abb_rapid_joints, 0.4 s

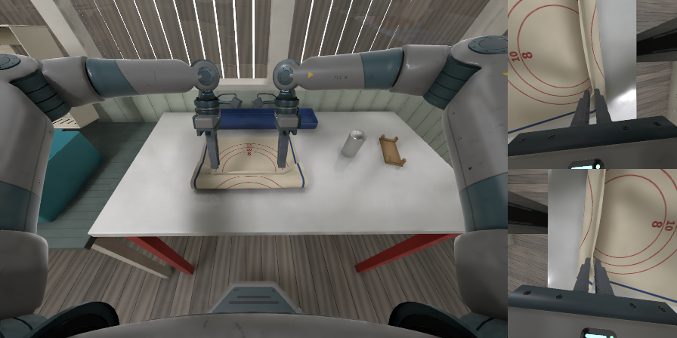R joints 104 25 -104 98 -62 87 -22, 527 -93 915, -32 -1 -95, 95 1 -32, 12. L joints 101 31 -99 101 115 -91 -21, 523 130 916, -32 0 -95, -95 -2 32, 12. Torso joints 611. Base. Head 0 49. Camera 134 0 1333, 66 0 -75, 0 -100 0
T_ROB_R: MoveAbsJ [103.8,25.2,-104.3,98.1,-61.7,87.1,-22.1], vmax, fine, tool0;
T_ROB_R: g_MoveTo 11.6;
T_ROB_L: MoveAbsJ [100.7,30.9,-99.5,101.1,115.2,-91.0,-20.7], vmax, fine, tool0;
T_ROB_L: g_MoveTo 12.0;
Set_torso [611.4];
Set_base [0.0,0.0,0.0];
Set_head [0.0,48.8];

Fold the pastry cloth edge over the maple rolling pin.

T_ROB_R: MoveAbsJ [109.0,28.6,-106.1,116.1,-73.8,77.4,-7.7], vmax, fine, tool0;
T_ROB_L: MoveAbsJ [104.1,34.4,-99.9,118.5,103.3,-83.6,-7.0], vmax, fine, tool0;
